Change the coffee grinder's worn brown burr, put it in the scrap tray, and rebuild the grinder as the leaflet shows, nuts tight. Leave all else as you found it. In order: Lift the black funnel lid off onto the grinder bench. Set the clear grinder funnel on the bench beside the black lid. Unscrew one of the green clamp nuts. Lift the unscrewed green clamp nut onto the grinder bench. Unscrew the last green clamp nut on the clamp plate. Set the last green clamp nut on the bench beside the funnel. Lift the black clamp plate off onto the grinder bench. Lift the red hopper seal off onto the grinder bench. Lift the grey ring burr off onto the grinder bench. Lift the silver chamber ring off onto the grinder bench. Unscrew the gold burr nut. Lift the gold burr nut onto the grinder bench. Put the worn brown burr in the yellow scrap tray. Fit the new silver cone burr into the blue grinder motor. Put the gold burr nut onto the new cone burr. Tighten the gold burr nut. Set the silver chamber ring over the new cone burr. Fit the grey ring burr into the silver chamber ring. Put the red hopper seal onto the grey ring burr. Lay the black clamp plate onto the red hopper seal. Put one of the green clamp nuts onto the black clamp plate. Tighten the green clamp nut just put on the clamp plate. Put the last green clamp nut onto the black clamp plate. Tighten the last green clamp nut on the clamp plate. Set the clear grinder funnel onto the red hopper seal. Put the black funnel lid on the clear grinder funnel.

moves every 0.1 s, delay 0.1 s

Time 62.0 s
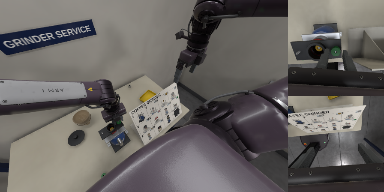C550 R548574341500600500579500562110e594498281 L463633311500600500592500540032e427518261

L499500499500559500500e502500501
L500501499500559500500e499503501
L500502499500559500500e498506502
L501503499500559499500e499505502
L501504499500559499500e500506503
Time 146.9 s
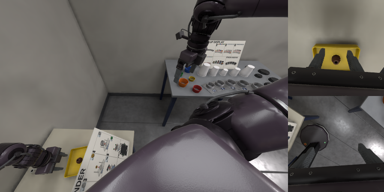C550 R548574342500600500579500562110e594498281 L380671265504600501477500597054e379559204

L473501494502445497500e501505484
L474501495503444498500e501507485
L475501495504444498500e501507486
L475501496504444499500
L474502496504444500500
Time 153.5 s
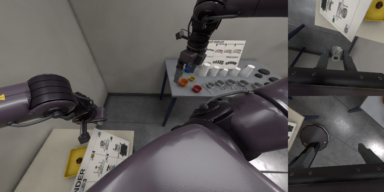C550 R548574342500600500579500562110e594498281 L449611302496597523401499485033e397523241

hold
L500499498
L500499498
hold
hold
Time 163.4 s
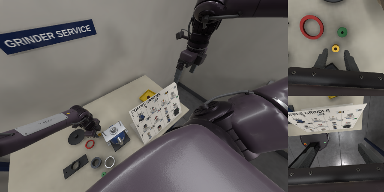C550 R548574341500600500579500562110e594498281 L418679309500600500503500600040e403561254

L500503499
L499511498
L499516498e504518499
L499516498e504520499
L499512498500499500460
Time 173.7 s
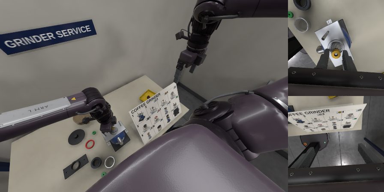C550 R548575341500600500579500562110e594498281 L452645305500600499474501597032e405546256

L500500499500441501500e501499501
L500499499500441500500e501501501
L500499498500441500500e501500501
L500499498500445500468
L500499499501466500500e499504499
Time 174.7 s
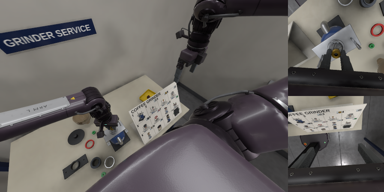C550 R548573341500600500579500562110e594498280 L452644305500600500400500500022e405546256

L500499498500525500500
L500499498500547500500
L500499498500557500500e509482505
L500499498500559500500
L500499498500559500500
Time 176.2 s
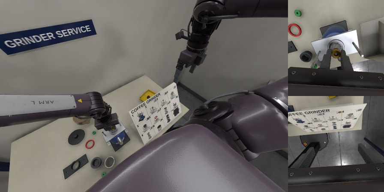C550 R548574341500600500579500562110e594498281 L452645305500600500598500519022e419523260

L500499499500559500500e500502501
L500499499500559500500e499503501
L500499499500559500500e499503501
L501498499500560500500e503499501
L501498499500559500500e504498501
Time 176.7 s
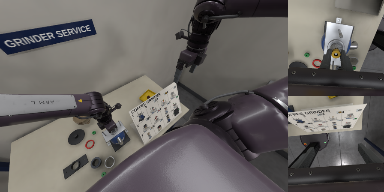C550 R548574341500600500579500562110e594498281 L452644304500600500560500420022e419523260

L501498499500559499500e502500501
L501498499500555499515e500501501
L501498499500535500510
hold
L500499498
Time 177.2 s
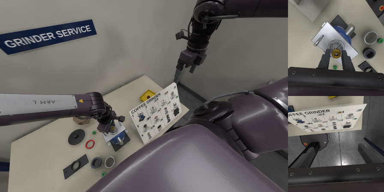C550 R548574341500600500579500562110e594498281 L452644305500600500478500403034e420522260

hold
hold
hold
hold
hold
L500499498500475500500
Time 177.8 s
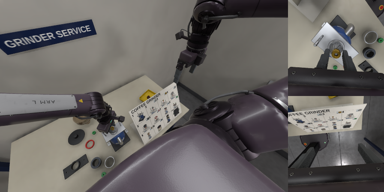C550 R548574341500600500579500562110e594498281 L452644305500600500478500402032e420522260

L500499498500450500500
L499500499500442500500
L499500499500441500500
L500499499500441500500
L501499498500441501500
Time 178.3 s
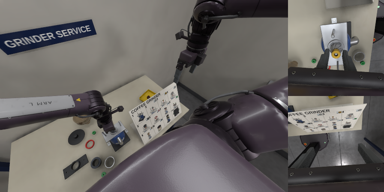C550 R548574341500600500579500562110e594498281 L452645305500600499556499417032e413530259

L500500498500441501500
L500500499501441501500
L499499499501441500500
L499499499500441500500e494516498
L499500499500441500500
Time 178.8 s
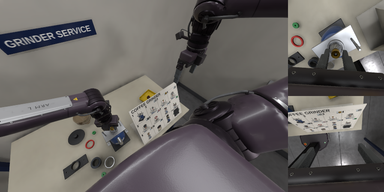C550 R548574341500600500579500562110e594498281 L452644305500600500599500515032e407541257

L500500499500442501500
L500500498500441501500e499507500
L501499498500441500500e500502500
L501499499500441500500e501499501
L500499498500441500500e503501502
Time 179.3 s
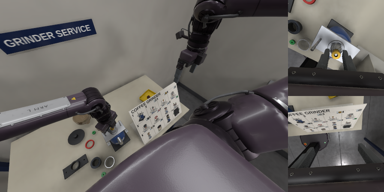C550 R548574341500600500579500562110e594498280 L452644305500600500530500595032e405545256

L500499499500441501500e502500502
L500500499500441500500e501502501
L500500499500441500500e501500501
L500499498500440500500e500499500
L500499498500440501500e501502501
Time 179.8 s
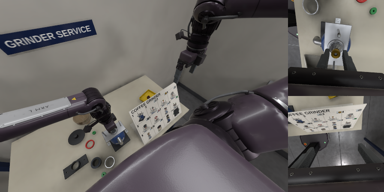C550 R548575341500600500579500562110e594498281 L452645305500600499427500568032e405546256

L499499498500445501468e499503500
L500499499500466500500
L500500499
hold
hold
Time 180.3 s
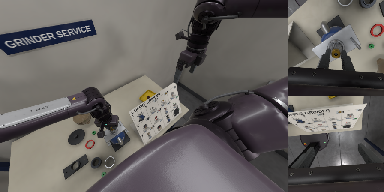C550 R548575341500600500579500562110e594498281 L452645305500600499400500499022e405547256

hold
L500500498501504500500
L500500498501525500500e502491501
L499500498500547500500
L499499499500557500500e508482504
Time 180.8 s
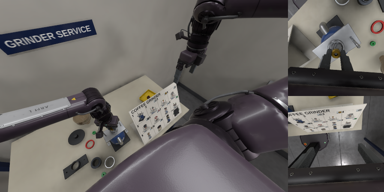C550 R548574341500600500579500562110e594498281 L452644305500600500401500515022e405546256

L499499499500559500500
L499499499500559500500
L499499498500559500500e511481504
L499500498500559500500
L499500498500559500500
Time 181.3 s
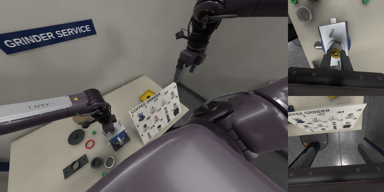C550 R548574341500600500579500562110e594498281 L452644305500600500470500595022e409536258

L499500498500559500500e514482504
L499500499500559500500
L499500499500559500500
L499500499500559500500e518483504
L499500499500560500500e516486503
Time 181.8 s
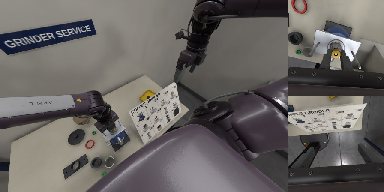C550 R548574341500600500579500562110e594498281 L452644305500600500572500569022e416526260

L499500499500560500500e508495502
L499500499500559500500e501500501
L499500499500559500500e500502501
L499500499500559500500e500502501
L500500499500559499500e499501500
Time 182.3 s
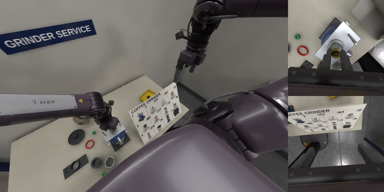C550 R548574341500600500579500562110e594498281 L452645305500600500593500464022e420523260

L500500499500559499500e499503501
L500500499500559499500e501501501
L500500499500559500500e502501501
L500500499500555500515e499504501
L500500498500535500510
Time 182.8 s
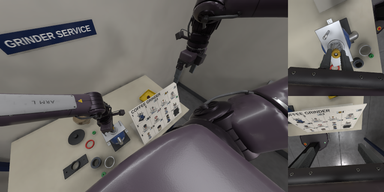C550 R548574341500600500579500562110e594498281 L452644305500600500509500400022e420522260

L500499498500512500500e499503501
hold
hold
hold
L500500499500496500500
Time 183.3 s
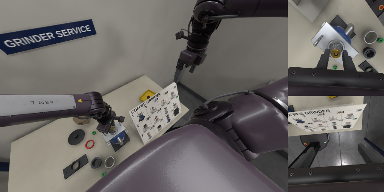C550 R548574341500600500579500562110e594498281 L452644305500600500478500403032e419523260

L500500499500475500500
L500499499500453500500
L500499499500443500500
L500500498500441500500
L500500498500441500500
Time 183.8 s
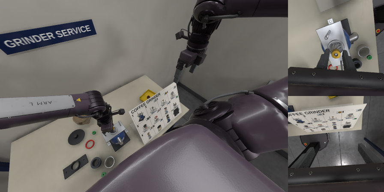C550 R548574341500600500579500562110e594498281 L452644305500600499536499407032e414529259

L500499498500441501500
L500499499500441501500e491517498
L500500499500441501500
L500500499501441500500
L500499499501440500500e493516497
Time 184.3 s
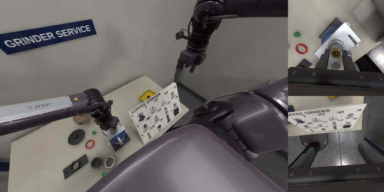C550 R548574341500600500579500562110e594498281 L452644305500600499600500492032e408539258

L500499498500441500500
L500499498500441501500
L500500499500441501500e500506501
L500500499500441500500e501500501
L500499499500441500500e501498501
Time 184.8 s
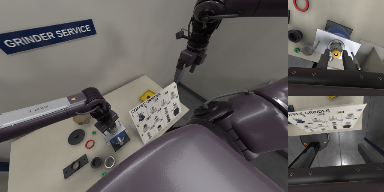C550 R548574341500600500579500562110e594498281 L452644305500600500550500586032e405546256

L500499499500441500500e503497502
L500499499500441501500e502500502
L500500498500441500500e500501500
L500500498500441500500e500501500
L499499498500441500500e500500500
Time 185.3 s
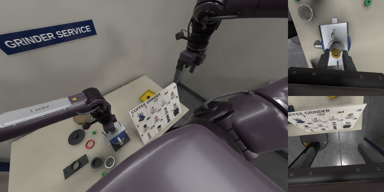C550 R548574341500600500579500562110e594498281 L452645305500600500444500583032e405546256

L500499499500441500500e501501501
L500500499500445501468e502500502
L500500498500465501500
L500499498
hold
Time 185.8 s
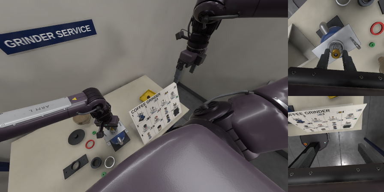C550 R548574341500600500579500562110e594498281 L452645305499600499400499501029e405546256

hold
hold
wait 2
L500499499500525499500e502491501
L500499499500550499500
L500499499500558500500e508482504
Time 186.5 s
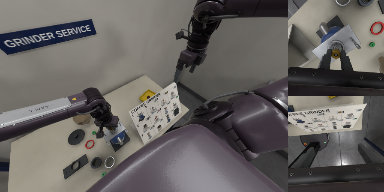C550 R548574341500600500579500562110e594498281 L452644305500600499401500515021e406545257

L500499499500558500500
L500499499500559499500e510482504
L500499499500559499500
L500499499500559499500
L500499499500559500500e512482503
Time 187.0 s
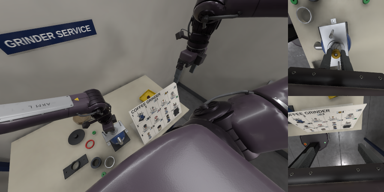C550 R548574341500600500579500562110e594498281 L452645305500600499469500595021e410535258

L500500499500559500500
L500500499500559500500e515481503
L500499498500560500500
L500499498500559500500
L500499498500559499500e509492502
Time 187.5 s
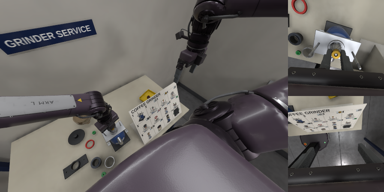C550 R548574341500600500579500562110e594498281 L452645305500600500573500568021e417525260

L500499498500559499500e503498501
L500499498500559500500e500502501
L500499498500559500500e501501501
L500499498500559499500e501499500
L500499498500559499500e500501500
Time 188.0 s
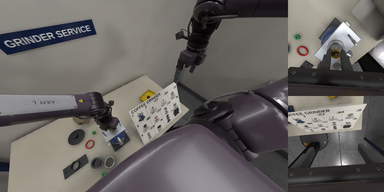C550 R548574341500600500579500562110e594498281 L452645304500600500593500464021e420523260

L500499498500559500500e500502501
L500499498500559500500e500502501
L500499498500560500500e502500501
L501500498500557499500e502501501
L501500498499536500500
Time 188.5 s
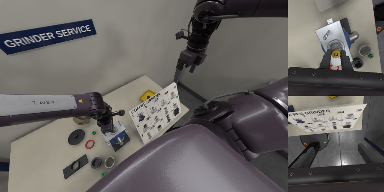C550 R548574341500600500579500562110e594498281 L452645305500600500510500400023e420523260

L500500498500513500500
hold
hold
L499499498500501500514
L499499498500501500510
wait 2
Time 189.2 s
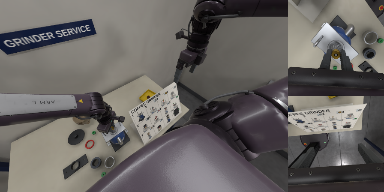C550 R548574341500600500579500562110e594498281 L452645305500600500478500402022e420522260

hold
hold
L500498499500499500500
L500487496500496500500
L499473490500493500540
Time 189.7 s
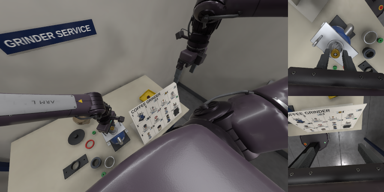C550 R548574341500600500579500562110e594498281 L452644304500600499478499402032e420522260

L497465476500487500540
L495466461500482500540
L493480452500481500540
L492498449500482500538
L493521454500481500500
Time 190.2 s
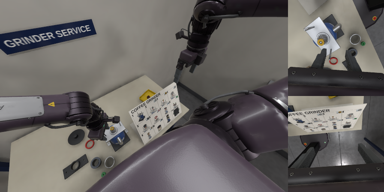C550 R548574341500600500579500562110e594498281 L450630290500600500504500400054e410512247

L495539461499480500500
L498549469499480500500e484541511
L499551476500481500500e477558507
L499553482500481500500e474572500
L499553485500482500500e480574495
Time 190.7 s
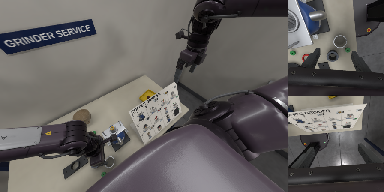C550 R548574342500600500579500562110e594498281 L448650270500600499540499408078e399530247

L499544489501485501500e488558492
L500532493501489501500
L501520497500493500500e499522497
L500512499500496500500e500515497
L499506499e498507497
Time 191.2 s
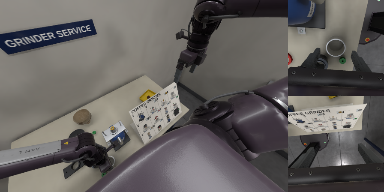C550 R548574342500600500579500562110e594498281 L448672266500600499561499421078e394557244

hold
hold
hold
L500505498
L499511498e498513495
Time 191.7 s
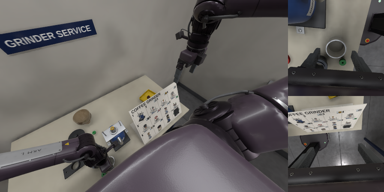C550 R548574342500600500579500562110e594498281 L448673266500600499563500422078e393559243

L499514497e497520491
L499515497
L499514498
L500512499500500500460
L500507499500500500460
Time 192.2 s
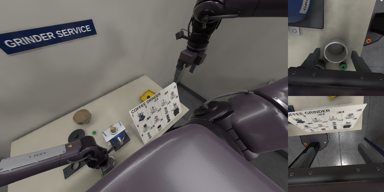C550 R548574342500600500579500562110e594498281 L447681265500600499563499422078e393566241

L500502499501500500460
hold
L499499499500500500460
L499499499500500500490
L500498499500500500490
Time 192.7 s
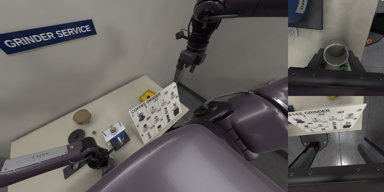C550 R548574342500600500579500562110e594498281 L447683265500600499563500422059e393567241

L501491499500500500490
L501483500
L500481499
L500484498
L500491498
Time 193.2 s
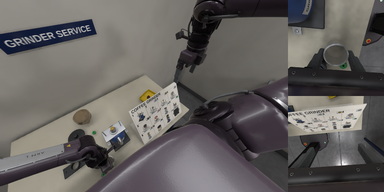C550 R548574342500600500579500562110e594498281 L447677266500600500563500422059e392564241

hold
L500499499
hold
L500497499
L499484500
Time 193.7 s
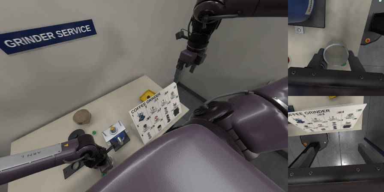C550 R548574342500600500579500562110e594498281 L447675265500600499563500422059e392563241

L499468501
L500453505
L502442511
L504440518
L504443524
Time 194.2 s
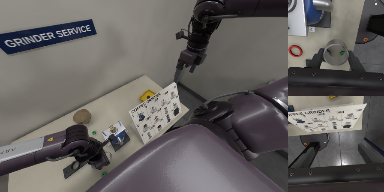C550 R548574342500600500579500562110e594498281 L448652270500600500563500422059e390551240

L505446530e513456510
L506451536e518455513
L507459543e522466516
L506471547e527472519
L506493545e526488523
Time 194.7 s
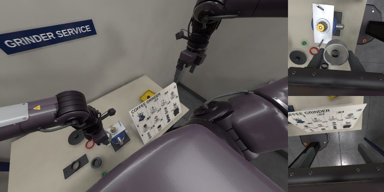C550 R548574342500600500579500562110e594498281 L451626290500600499563499422059e397530245

L505515537e522508525
L502534523e514521521
L499542511e506529515
L499536502e501528509
L499524498
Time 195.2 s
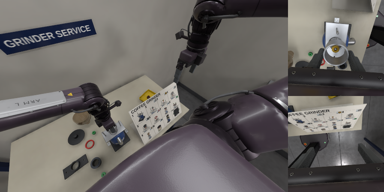C551 R548574341500600500579500562110e594498280 L452639304500600499563499422059e407534256

L499515497
L500510498
L500505498
hold
hold
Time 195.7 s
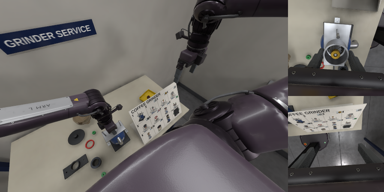C550 R548574341500600500579500562110e594498281 L452645304500600499562500422059e408540258

hold
L499501499
L499502500
L499504499
L499505499
L500506499
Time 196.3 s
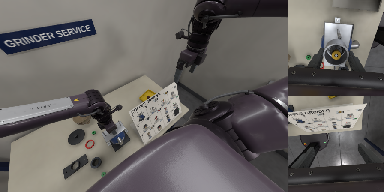C550 R548574341500600500579500562110e594498281 L452646304500600499563500422059e408541258

L501506499
L500504499
hold
hold
hold
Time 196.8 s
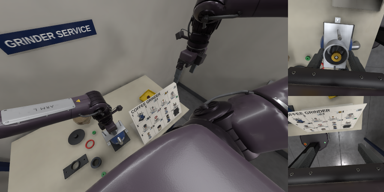C550 R548574342500600500579500562110e594498281 L452648305500600499563500422059e408542259

L500503499500500500519
hold
hold
hold
hold
hold
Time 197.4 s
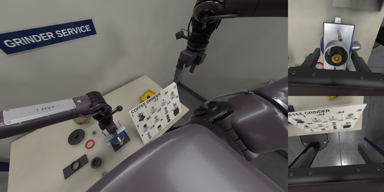C550 R548574341500600500579500562110e594498281 L452649305500600499563500422078e408542258

L500491497
L499476496
L493463490
L484456478
L476463466
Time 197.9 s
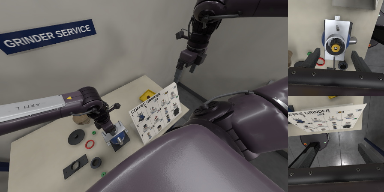C551 R548574341500600500579500562110e594498280 L450638302500600500562500422078e405537255

L471481456
L470504454
L473526457e475511469
L477542462e481520478
L481551467e486525485
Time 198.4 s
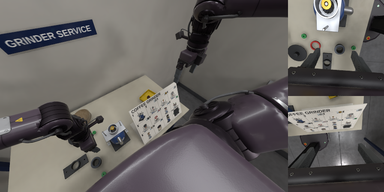C550 R548574342500600500579500562110e594498281 L435638280500600500563500422078e390533236

L484555472e487533486
L485555476e488542484
L487549480e491541485
L491538485e494534486
L495526490
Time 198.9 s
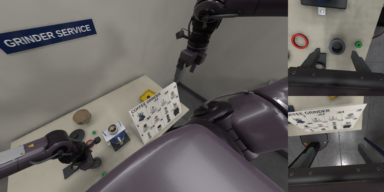C550 R548574342500600500579500562110e594498281 L427666267500600499563499422078e384551227

L497517494
L498509497
hold
L500500499
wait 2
L500508499
